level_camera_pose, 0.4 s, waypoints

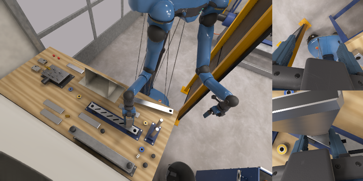R 32 968 331, 6 81 -58, -99 0 -10, 47. L 651 892 384, 0 100 0, -98 0 -18, 94. Base. Camera 1884, 7 84 54, 100 -9 0
R508742333506581442401500490047 L663723346500600500402500482094 B500500500

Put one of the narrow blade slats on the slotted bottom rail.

R508747333506581442401500490034
